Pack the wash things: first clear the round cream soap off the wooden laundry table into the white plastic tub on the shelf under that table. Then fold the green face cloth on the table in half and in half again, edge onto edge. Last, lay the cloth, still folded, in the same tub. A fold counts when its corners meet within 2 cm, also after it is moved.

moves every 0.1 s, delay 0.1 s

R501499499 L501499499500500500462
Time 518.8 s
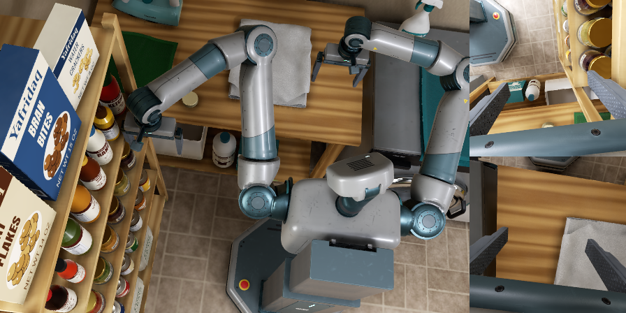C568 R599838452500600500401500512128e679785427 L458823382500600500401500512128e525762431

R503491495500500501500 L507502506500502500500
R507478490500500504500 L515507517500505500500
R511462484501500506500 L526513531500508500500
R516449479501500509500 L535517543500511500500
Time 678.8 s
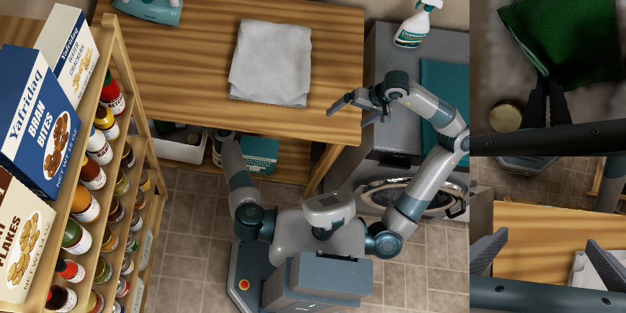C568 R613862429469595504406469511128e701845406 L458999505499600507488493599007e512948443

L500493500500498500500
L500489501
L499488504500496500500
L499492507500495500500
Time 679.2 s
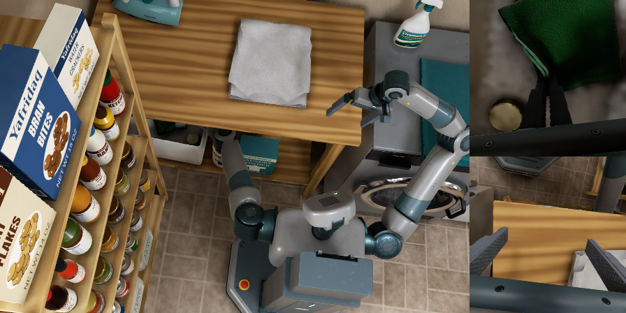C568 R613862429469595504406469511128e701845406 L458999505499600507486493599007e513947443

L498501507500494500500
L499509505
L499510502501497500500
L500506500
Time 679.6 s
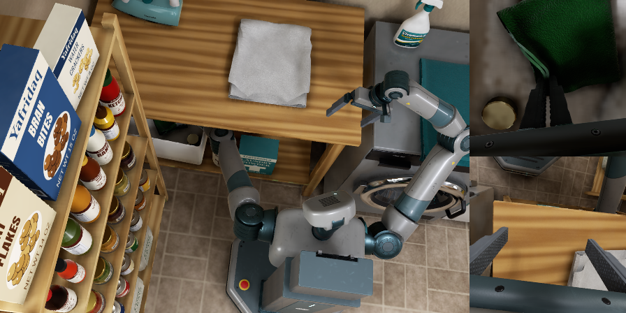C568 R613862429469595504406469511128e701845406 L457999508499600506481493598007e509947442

hold
hold
hold
L500500496500501500500
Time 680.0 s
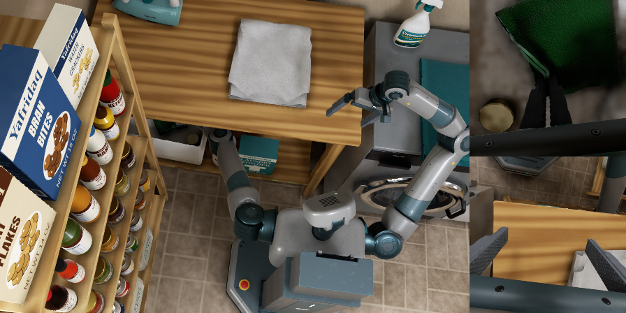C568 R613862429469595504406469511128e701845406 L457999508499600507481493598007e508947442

L498500491500502500500
L492500482499504500500
L487500473498506500500
L483499470497507500500
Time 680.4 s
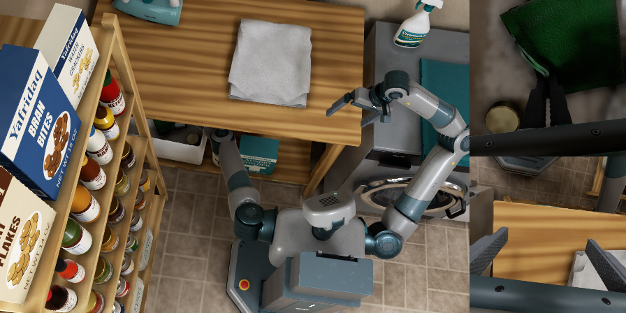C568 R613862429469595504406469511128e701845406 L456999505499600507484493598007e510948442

L484498472497507500500
L488497480497505500500
L494496488
L498496495
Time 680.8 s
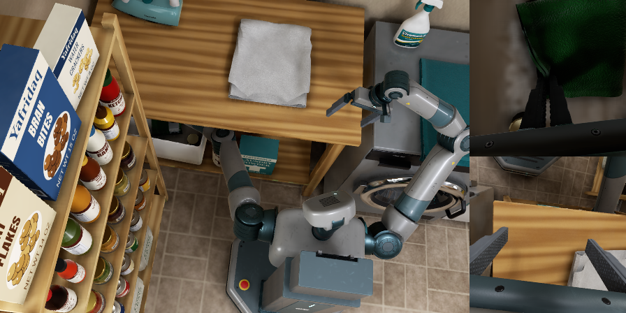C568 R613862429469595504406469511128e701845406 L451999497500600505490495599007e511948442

hold
hold
hold
L501498495497500500515
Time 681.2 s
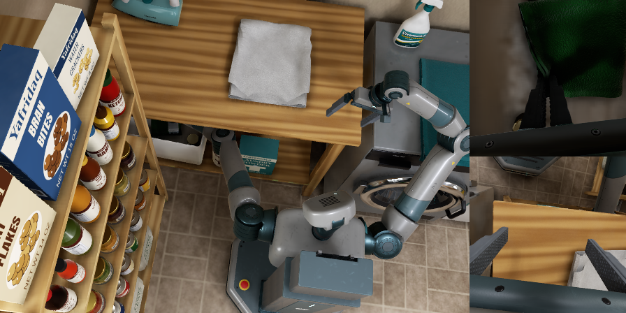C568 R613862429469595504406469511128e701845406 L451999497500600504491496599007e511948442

L502498489494500499500
L503498481491500499500
L503496476490500498500
L503491478491500499500
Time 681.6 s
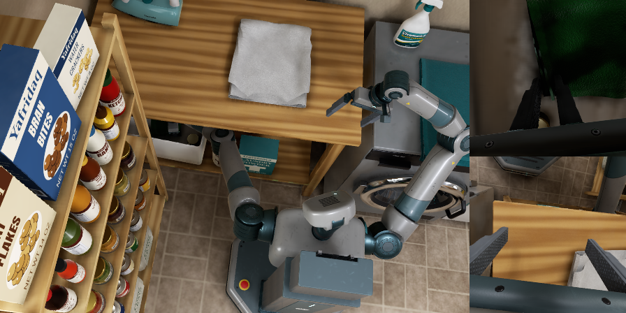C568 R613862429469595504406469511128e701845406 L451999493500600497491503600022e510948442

L501484486494501499500
L495474498498504500500
L489467507501507500500
L489472508502507500500
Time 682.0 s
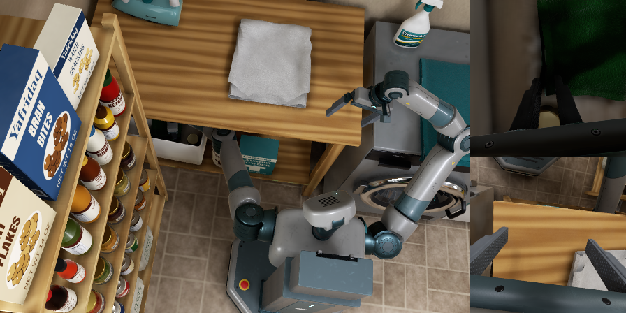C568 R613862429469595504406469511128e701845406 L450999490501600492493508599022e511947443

hold
hold
hold
hold
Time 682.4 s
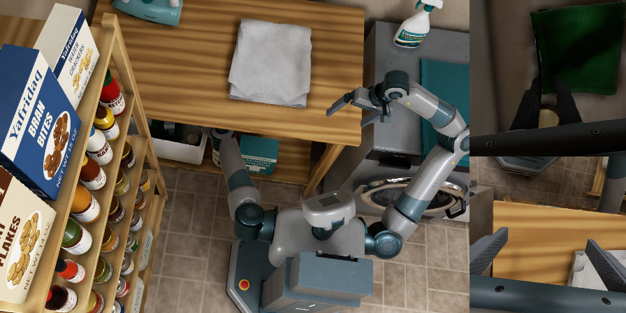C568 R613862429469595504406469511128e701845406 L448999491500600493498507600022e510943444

L496493500502503503540
L492487500503507506540
L487479501504512509540e525500506
L483474501505515511540
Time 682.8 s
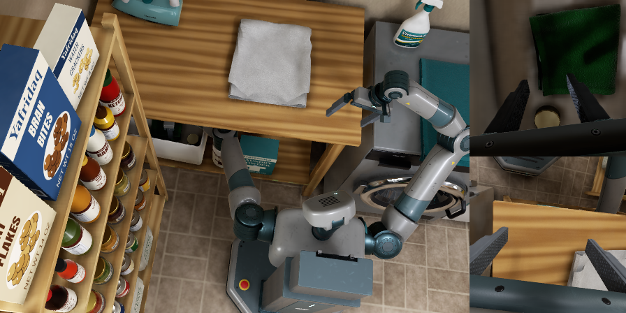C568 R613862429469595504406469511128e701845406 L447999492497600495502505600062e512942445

L481471502505516513538
L480470502505517514500
L482472502505515513500
L484476501504513511500
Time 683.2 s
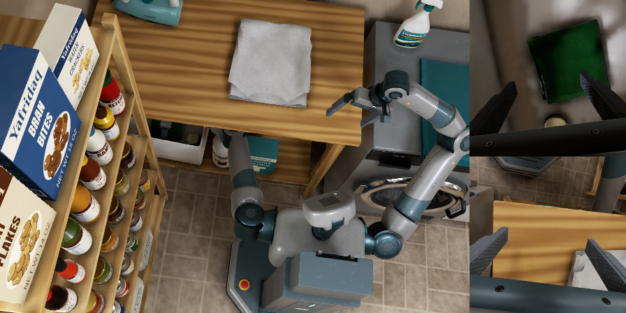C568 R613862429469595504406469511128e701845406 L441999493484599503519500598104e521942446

L489483500503509507500
hold
hold
hold
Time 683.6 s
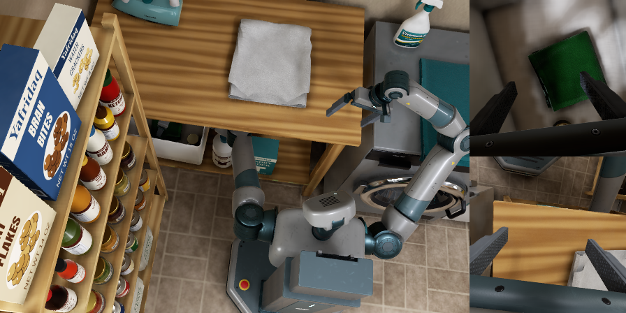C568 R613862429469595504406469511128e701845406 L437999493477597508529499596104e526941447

hold
hold
L501494501501504502500
L501489502503508504500
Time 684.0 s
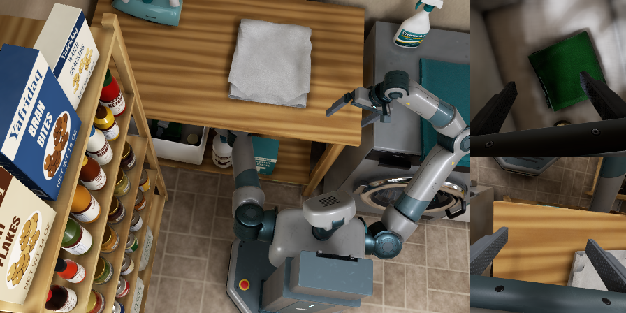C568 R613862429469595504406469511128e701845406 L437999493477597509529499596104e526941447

L502481502505514506500
L502475501507517508500
L502471498507519509500
L503469496507520510500
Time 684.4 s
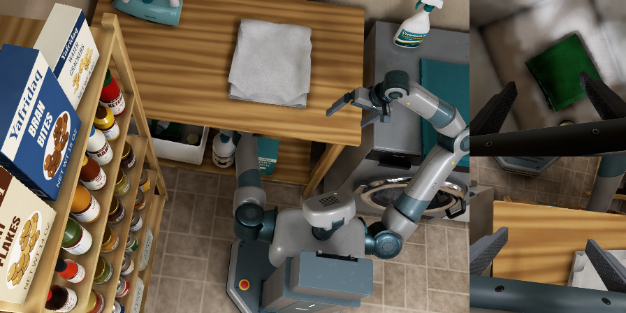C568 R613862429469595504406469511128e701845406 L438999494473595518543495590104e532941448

L504468492507520511500
L505466489507520511500
L505463484506519512500
L506460480506519513500
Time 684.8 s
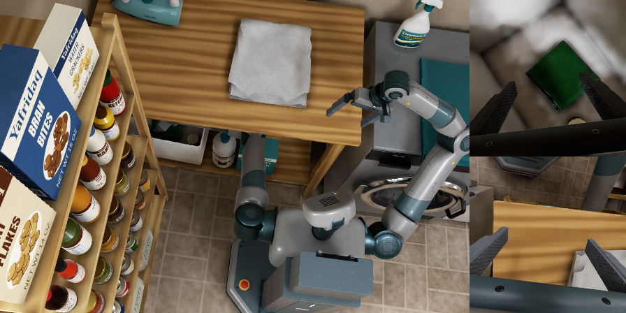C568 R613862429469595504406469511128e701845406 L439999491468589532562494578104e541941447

L507457475505519513500
L508455470505519514500
L509452464505519514500
L510452459505518513500
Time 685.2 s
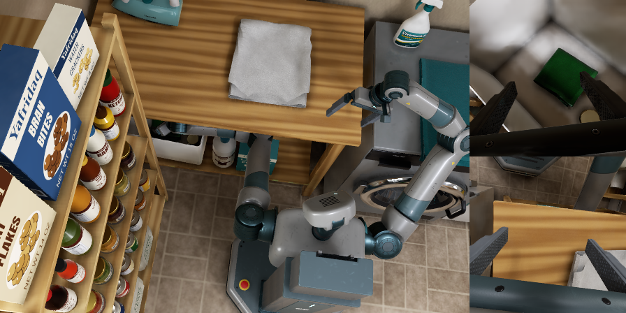C568 R613862429469595504406469511128e701845406 L441992483464582545578500563104e548943446

L510456460504515512500e505505497
L510462464503512509500e502502499
L507475476502508506500e500502499
L504486486501504503500
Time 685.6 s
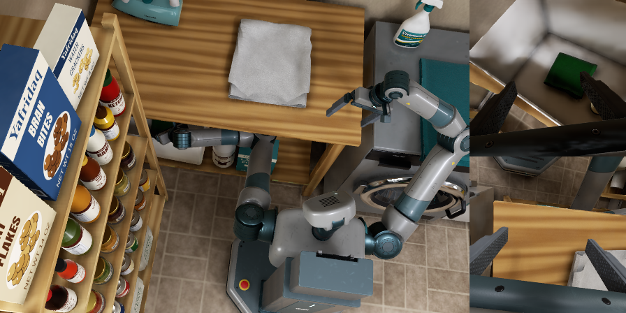C568 R613862429469595504406469511128e701845406 L443979471462574555586507550104e551945444

L501495494
hold
hold
hold
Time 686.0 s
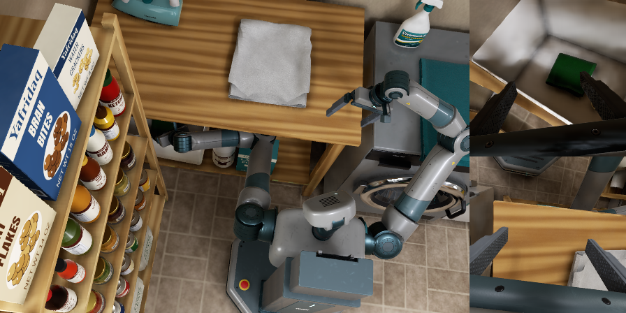C568 R613862429469595504406469511128e701845406 L444977469462573556587508548104e550946444

hold
hold
L499500499
hold
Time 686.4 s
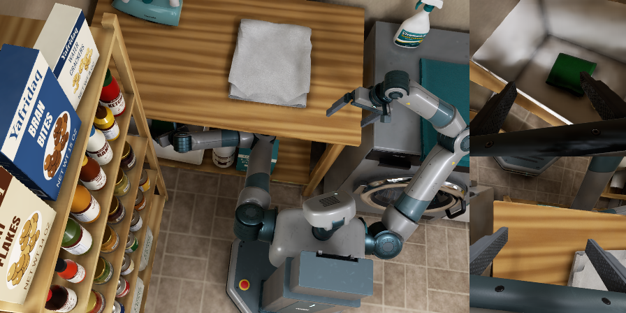C568 R613862429469595504406469511128e701845406 L444977469462574556587508548104e550946444

hold
hold
hold
hold
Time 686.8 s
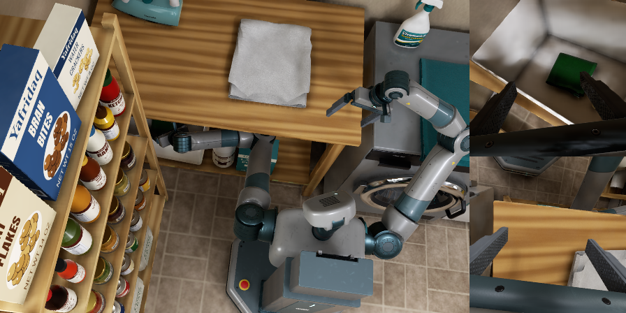C568 R613862429469595504406469511128e701845406 L443977469462574556587508548104e550946444

hold
hold
hold
hold
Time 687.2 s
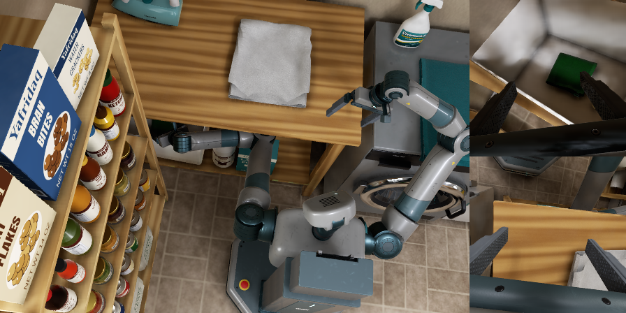C568 R613862429469595504406469511128e701845406 L443977469462574556587508548104e550946444

hold
hold
hold
hold
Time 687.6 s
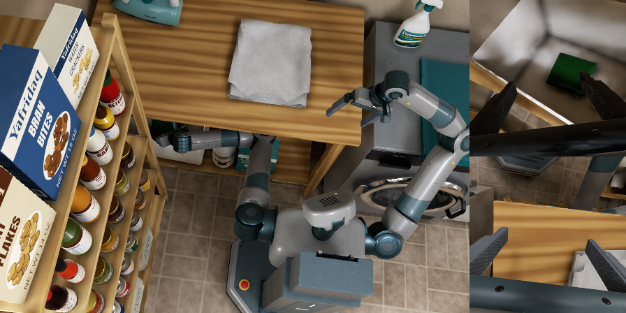C568 R613862429469595504406469511128e701845406 L443977469462574556587508548104e550946444

hold
hold
hold
hold
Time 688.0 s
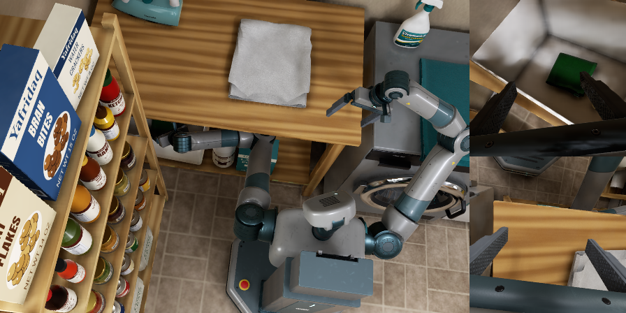C568 R613862429469595504406469511128e701845406 L443977469462574556587508548104e550946444

done
